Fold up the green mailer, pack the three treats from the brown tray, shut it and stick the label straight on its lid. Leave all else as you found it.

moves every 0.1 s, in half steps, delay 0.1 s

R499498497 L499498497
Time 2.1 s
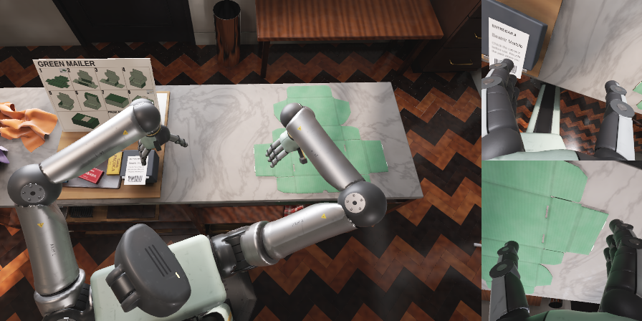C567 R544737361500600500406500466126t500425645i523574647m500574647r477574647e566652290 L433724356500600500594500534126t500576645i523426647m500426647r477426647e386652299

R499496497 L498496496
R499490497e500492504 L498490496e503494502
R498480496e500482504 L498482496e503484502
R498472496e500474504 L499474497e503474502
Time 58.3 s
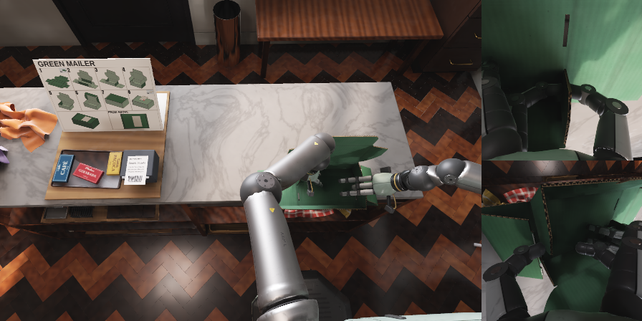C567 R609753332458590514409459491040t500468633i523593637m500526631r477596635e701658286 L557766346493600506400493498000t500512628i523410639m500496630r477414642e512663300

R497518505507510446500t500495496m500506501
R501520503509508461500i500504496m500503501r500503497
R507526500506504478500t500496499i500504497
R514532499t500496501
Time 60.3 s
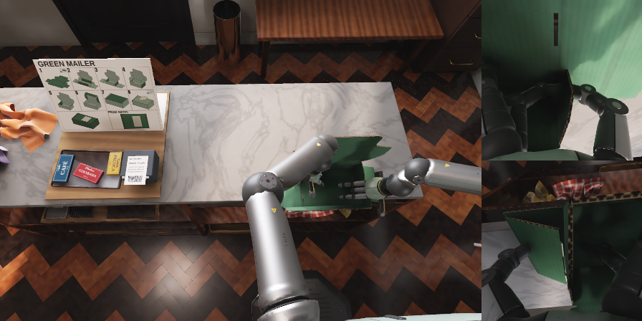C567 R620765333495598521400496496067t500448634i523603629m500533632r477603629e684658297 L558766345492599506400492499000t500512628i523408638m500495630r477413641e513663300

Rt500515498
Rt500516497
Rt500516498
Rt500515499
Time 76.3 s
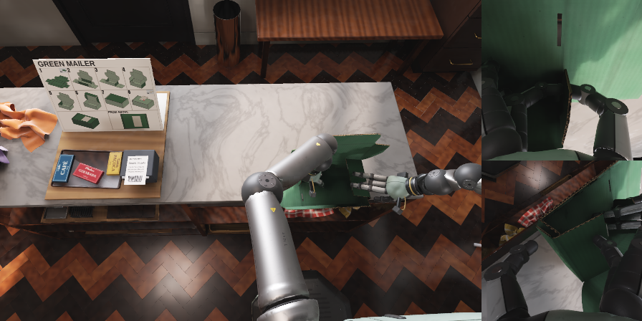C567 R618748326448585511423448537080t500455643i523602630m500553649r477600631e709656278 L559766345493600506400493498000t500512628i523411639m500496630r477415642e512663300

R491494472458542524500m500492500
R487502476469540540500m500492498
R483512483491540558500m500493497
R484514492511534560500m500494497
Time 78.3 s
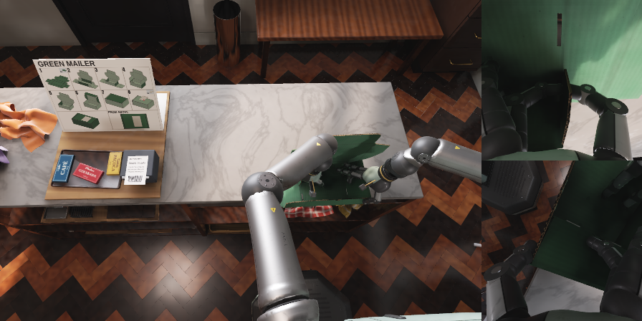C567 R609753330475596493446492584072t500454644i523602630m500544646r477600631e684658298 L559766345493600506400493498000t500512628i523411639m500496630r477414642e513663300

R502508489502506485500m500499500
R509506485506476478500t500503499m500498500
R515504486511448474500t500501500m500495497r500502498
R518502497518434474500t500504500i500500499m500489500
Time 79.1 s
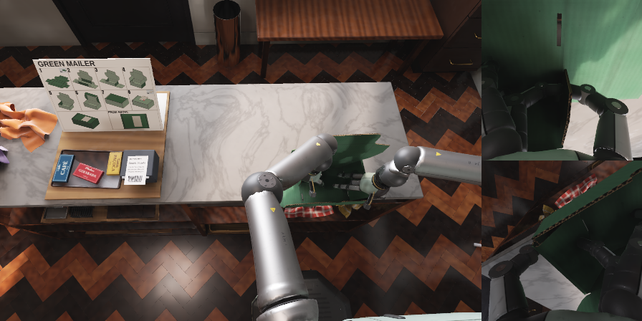C567 R614757332500599513404497527029t500471642i523597634m500518641r477597634e676651303 L559766345493600506400493498000t500512628i523411639m500496630r477414642e513663300

R509526524518430501500t500514494i500494505m500487494r500494504e528498489
R510526518511460502500t500515487i500494504m500488481r500495503e520504491
R515526509503488502500t500512481i500493504m500497487r500493504
R523524504502498501500t500506486m500502492r500493504
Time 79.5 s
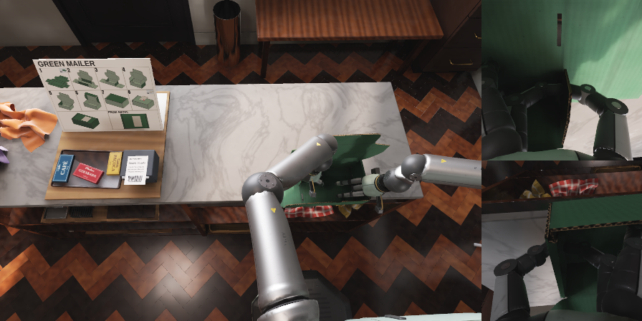C567 R616761335494598520400495493009t500483636i523591639m500510632r477591638e680651301 L559766345493600506400493498000t500512628i523411639m500496630r477414642e513663300

R531520502t500500493i500494503m500502499r500493504
R538516502t500496499i500494503m500502502r500493504
R535514500503502502500t500496504i500497502m500497500r500497502
R520514498516500508500t500500502i500501499r500502499
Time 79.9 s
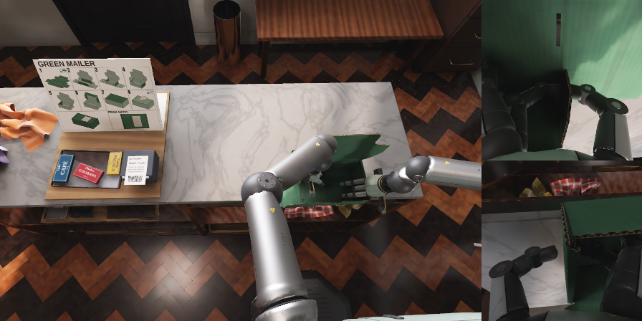C567 R620764336492597521401494492023t500485625i523583643m500525631r477583643e683652299 L559766345493600506400493498000t500512628i523411639m500496630r477414642e513663300

R508516498524500510500t500506495i500504498m500479497r500504498
R502512497516500505500t500507490m500480497
R498508496t500497503i500519487m500498500r500519487
R498510499t500498505i500515490m500495496r500515489
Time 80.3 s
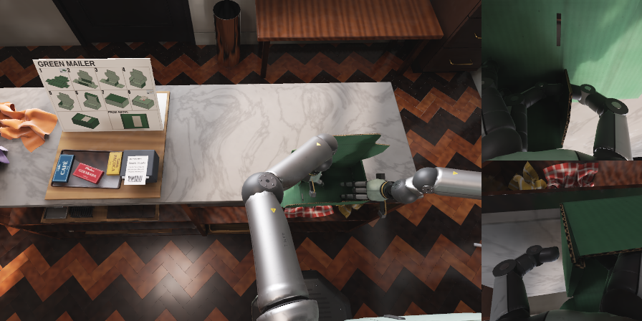C567 R618764336487593533401490489015t500488621i523586641m500521632r477586642e689655296 L559766345492600506400493498000t500512628i523411639m500496630r477414642e513663300

R498508499500502500500t500500505i500506495m500491493r500507495
R494502499t500508498m500481489r500499501
R491500499t500510495i500493505m500481490r500496503
R492500498t500510494i500496503m500480488r500497502
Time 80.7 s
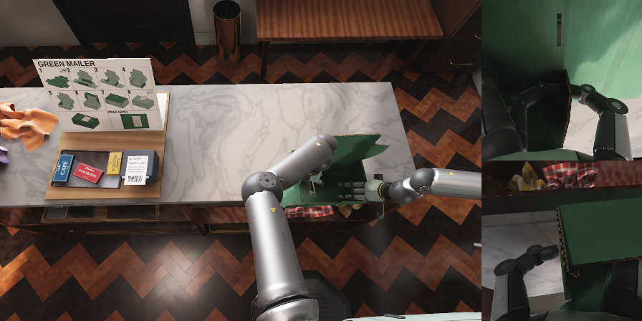C567 R617765336488593533401490490011t500489626i523593637m500518628r477594637e688656296 L559766345493600506400493498000t500512628i523411639m500496630r477414642e513663300

R490498497t500510494i500498501m500481488r500496503
Rm500487492r500495503
Rt500514493i500501499m500483491r500495503
Rm500482491r500497502
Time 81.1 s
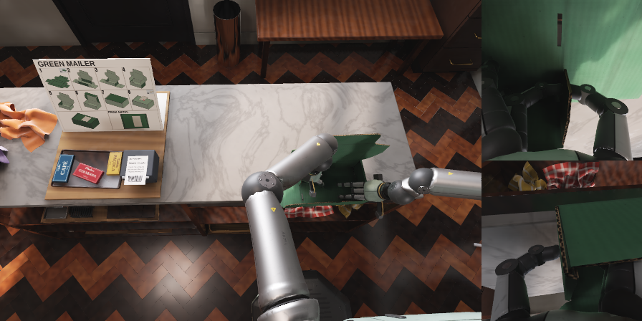C567 R617766336488593534401491491005t500490626i523586642m500512626r477589640e687656296 L559766345493600506400493498000t500512628i523411639m500496630r477414642e512663300

R490500497t500515492i500503498m500481490r500496502
R492504498t500515491m500481489
R491510499
R491514499m500481488r500497502
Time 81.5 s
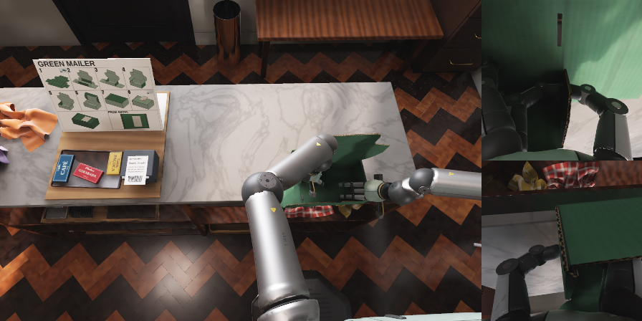C567 R617765336488593534401491490005t500490627i523585643m500512628r477585642e687656296 L559766345493600506400493498000t500512628i523411639m500496630r477414642e512663300

R489516498t500513493m500484491r500496502
Rt500510496m500487493
R489516498t500508497m500490495r500499500
R490518497t500507498m500491496r500499500
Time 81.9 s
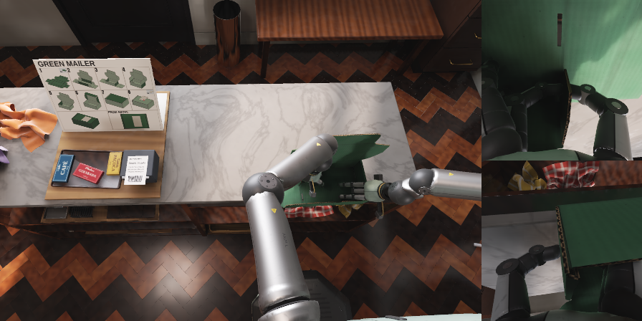C567 R618766336488593534401491491005t500490626i523585643m500513627r477581644e687656296 L559766345493600506400493498000t500512628i523411639m500496630r477414642e513663300

R490518497r500498500
R490516497r500497501
R490514497
Rm500492497
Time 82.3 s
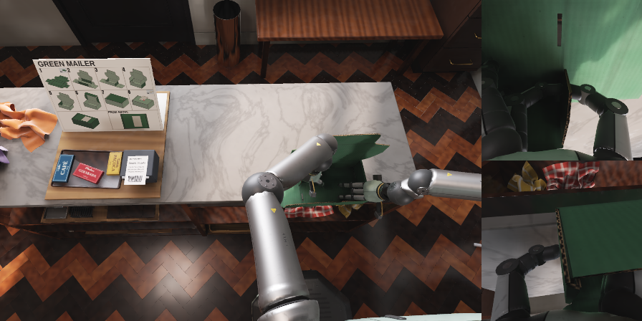C567 R617767336488593534401491490005t500490627i523585642m500512627r477579645e687657296 L559766345493600506400493498000t500512628i523411639m500496630r477414642e513663300

R490512497
hold
hold
R492506498491502495500t500509496i500504498m500490496r500501500e475496515
R493502496484504488500t500514492m500483491
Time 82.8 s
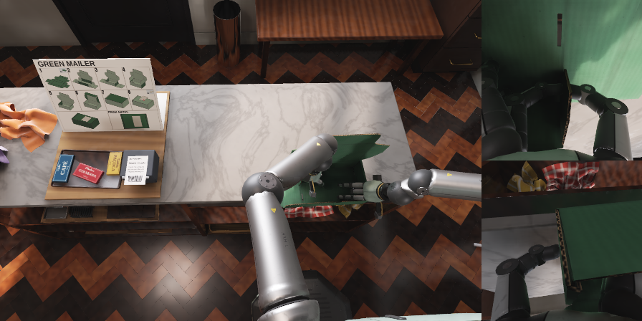C567 R617767336488594533401491491005t500490627i523586642m500512627r477578645e687657296 L559766345493600506400493498000t500512628i523411639m500496630r477414642e513663300

R495498497481504484500t500515490m500481489
R497496498481504484500t500516490i500501499m500480488r500499500
R497496498481504481500t500516489i500499501m500479487
R496498500482504480500i500497502
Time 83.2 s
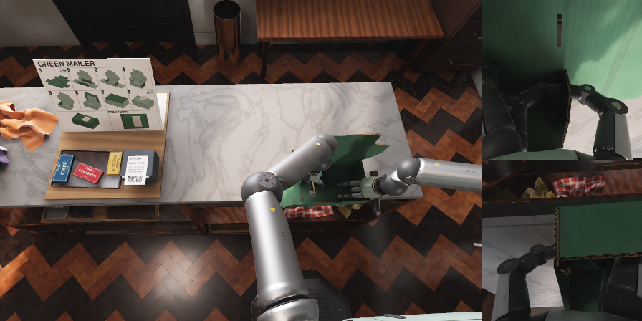C567 R618767335499598521400500494004t500491628i523590639m500513628r477578645e679655301 L559766345493600506400493498000t500512628i523411639m500496630r477414642e512663300

R496500500483504478500t500516488m500478486
R495502501484504476500i500497502m500477485
R495506501489502479500t500517487m500475483r500498501
hold
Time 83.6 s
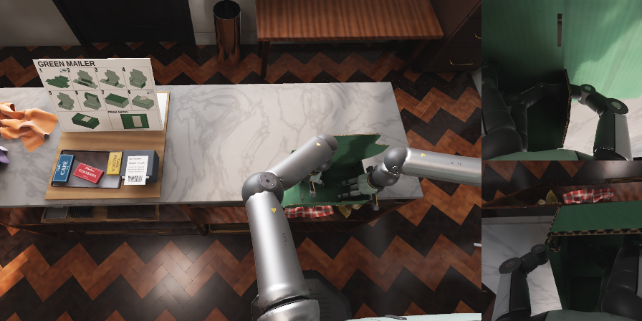C567 R618766335509599509401509496004t500492630i523591638m500513631r477581643e668655305 L559766345493600506400493498000t500512628i523411639m500496630r477414642e513663300

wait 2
R495512501 Lt500488492i500505503m500520486r500496498
R496514500 Lt500496498i500502501m500508496r500499499
R496516500 Lt500501500i500501500m500501500r500499500
Li500501500m500499500
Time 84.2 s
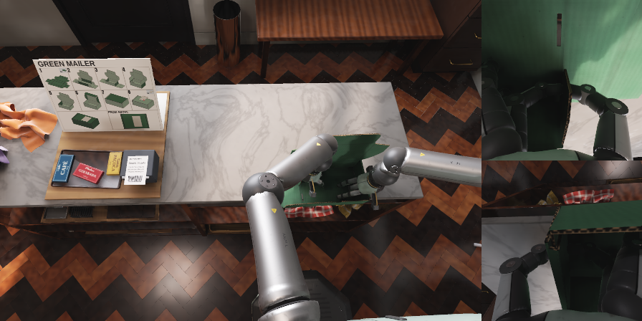C567 R618766335509599509400509496004t500492630i523591638m500513631r477580643e668655305 L559766345492600506400492498000t500512628i523411639m500496630r477414642e513663300

L493512491498500508500t500501500i500501501
L497476486502504497500t500501500i500501501m500499500r500499500
L499434483508508486500t500503500m500496500r500499499
L499400486512508479500t500507500i500496498m500489500r500495497e408452487
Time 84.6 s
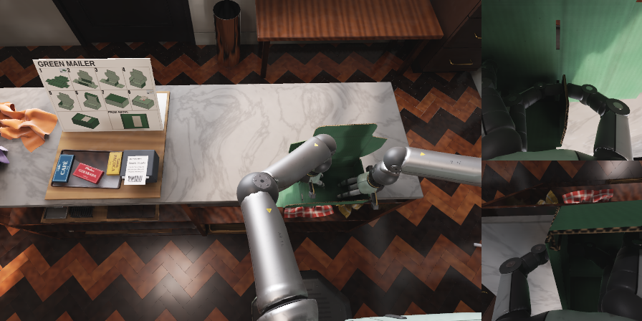C567 R618766336508599509400509495004t500492630i523591638m500513630r477580643e668655305 L558763344496600508400496499002t500514629i523410638m500494630r477411640e509663299

L502402480509516477500t500511501i500493495m500487500r500494496e417454483
L517434464499548483500t500512501i500492494m500486501r500488491e452464490
L534466443491582492500t500512501i500492494m500487501r500491493e490476501
L543480432489596498500t500511501m500490500e517482510
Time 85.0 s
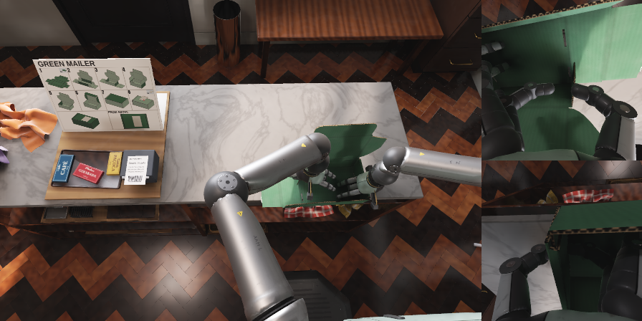C567 R618766336509599509401509495004t500492630i523591638m500513631r477581643e668655305 L563745335514599507407510535028t500525629i523402633m500479631r477403634e492652296

L544484431493596500500t500506501i500496497m500493500r500494495e528482515
L548496440513592501500i500498498e523486512
L553512446537590501500t500499499
L558514453549586497500
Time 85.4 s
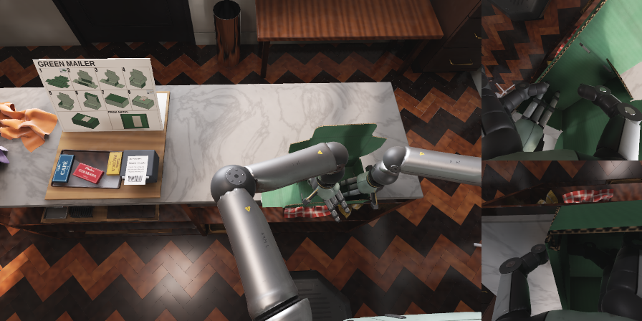C567 R618766336508599509401509495004t500492630i523591638m500513631r477581643e668655305 L572743323515599504445505584041t500531630i523398630m500473631r477398630e495650298

L555516458547582496500
L531528479530548497500
L511544497513516498500
L501552505505502499500
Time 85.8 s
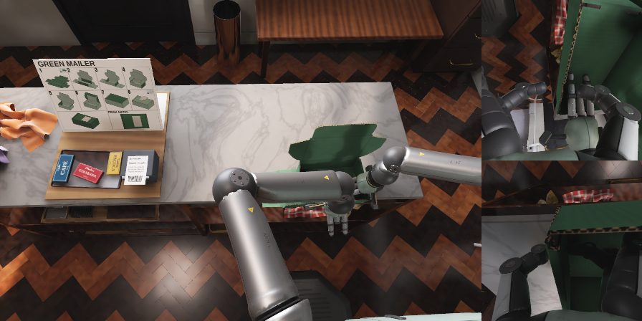C567 R618766336509599509401509495004t500492630i523591638m500513631r477581643e668655305 L582749317523595523489479597039t500529629i523398629m500472631r477398630e496653298

L503544511
L501522517
L501500526498500499500e509492505
L499494525497500501500
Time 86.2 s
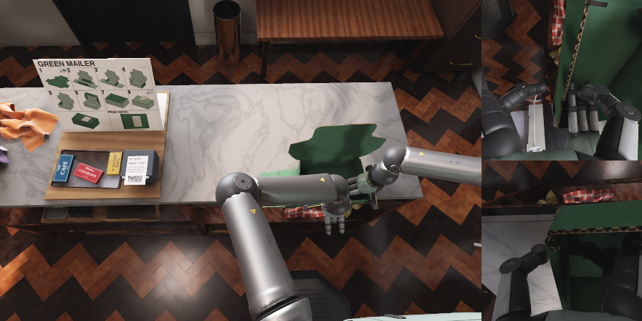C567 R618766336508599509401509495004t500492630i523591638m500513631r477581643e668655305 L583756321523594524489478597039t500529629i523398629m500472631r477398630e498657298

L497496517497500501500
L496498514498500499500
L496498511498500499500
R499518495 L496498507
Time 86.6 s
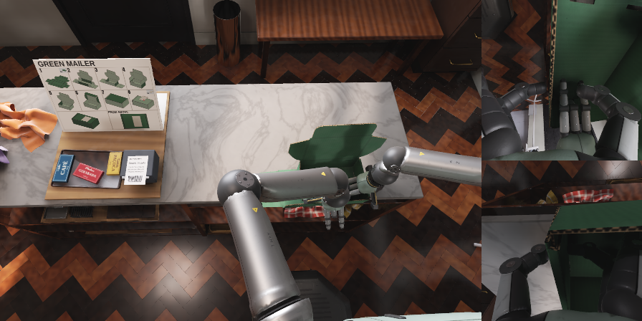C567 R618766336508599509401509495004t500492630i523591638m500513631r477581643e668655305 L583755324523595522489480597039t500529629i523398629m500472631r477398630e499656298

R499522495
R499524495
R499526495
L497502501
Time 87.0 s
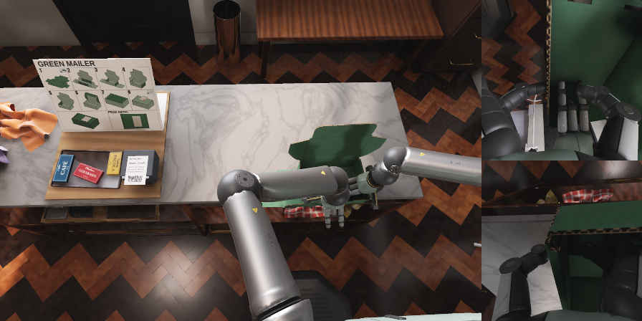C567 R618766336508599509400508495004t500492630i523591638m500513630r477580643e668655305 L583755324523595522490480597039t500529629i523398629m500472631r477398630e499656298

R499526495
hold
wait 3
L496502502
L493502503
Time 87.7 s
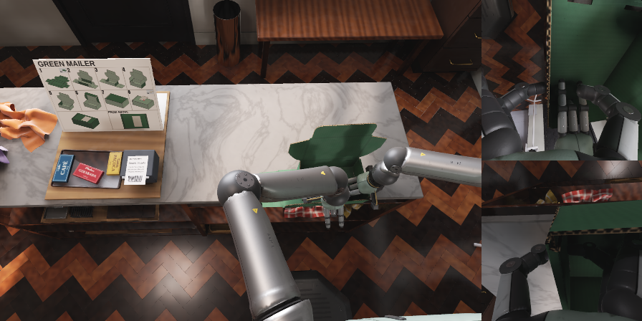C567 R617766336508599509400508495004t500492630i523591638m500513630r477580643e668655305 L583755324523595522490480597039t500529629i523398629m500472631r477398630e499656298

hold
hold
R498518496 L499500497
R499512497t500514490i500498501m500480487r500498501 L499500495
R497508498t500505497i500499501m500492496r500499500
